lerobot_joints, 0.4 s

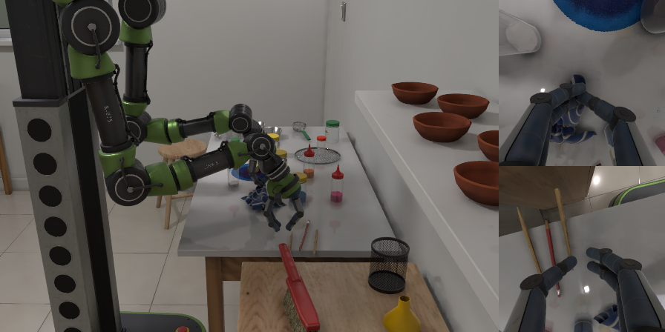R joints -24 1 103 -20 -69 -149, 503 -72 44, 0 -1 -100, -99 10 0, 13, tips 0 -16 145, 12 15 147, -12 15 147. L joints 0 -15 117 -12 -63 -161, 431 242 36, 0 0 -100, 95 30 0, 0, tips 0 2 141, 12 -3 143, -12 -7 145. Torso joints 618. Base. Camera 507 -1347 728, -7 93 -37, 100 7 -1
{"right_j1.pos": -24.2, "right_j2.pos": 0.9, "right_j3.pos": 102.5, "right_j4.pos": -20.4, "right_j5.pos": -68.9, "right_j6.pos": -148.6, "right_grip.pos": 11, "right_thumb_x.pos": 0.0, "right_thumb_y.pos": -15.8, "right_thumb_z.pos": 145.3, "right_index_x.pos": 11.5, "right_index_y.pos": 14.8, "right_index_z.pos": 146.8, "right_middle_x.pos": -11.5, "right_middle_y.pos": 14.5, "right_middle_z.pos": 146.6, "left_j1.pos": 0.0, "left_j2.pos": -15.0, "left_j3.pos": 116.6, "left_j4.pos": -12.3, "left_j5.pos": -63.4, "left_j6.pos": -160.9, "left_grip.pos": 0, "left_thumb_x.pos": 0.0, "left_thumb_y.pos": 2.2, "left_thumb_z.pos": 141.0, "left_index_x.pos": 11.5, "left_index_y.pos": -2.6, "left_index_z.pos": 143.1, "left_middle_x.pos": -11.5, "left_middle_y.pos": -7.0, "left_middle_z.pos": 145.1, "t1.pos": 617.7, "forward.pos": 0.0, "left.pos": 0.0, "turn_left.pos": 0.0}

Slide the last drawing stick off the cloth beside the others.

{"right_j1.pos": -32.9, "right_j2.pos": 0.8, "right_j3.pos": 104.2, "right_j4.pos": -22.7, "right_j5.pos": -72.1, "right_j6.pos": -144.9, "right_grip.pos": 11, "right_thumb_x.pos": 0.0, "right_thumb_y.pos": -15.9, "right_thumb_z.pos": 145.3, "right_index_x.pos": 11.5, "right_index_y.pos": 14.1, "right_index_z.pos": 146.7, "right_middle_x.pos": -11.5, "right_middle_y.pos": 13.8, "right_middle_z.pos": 146.5, "left_j1.pos": 0.1, "left_j2.pos": -15.0, "left_j3.pos": 116.6, "left_j4.pos": -12.3, "left_j5.pos": -63.4, "left_j6.pos": -160.9, "left_grip.pos": 0, "left_thumb_x.pos": 0.0, "left_thumb_y.pos": -10.0, "left_thumb_z.pos": 134.6, "left_index_x.pos": 11.5, "left_index_y.pos": 6.6, "left_index_z.pos": 138.7, "left_middle_x.pos": -11.5, "left_middle_y.pos": 7.7, "left_middle_z.pos": 138.0, "t1.pos": 617.7, "forward.pos": 0.0, "left.pos": -0.1, "turn_left.pos": 0.0}
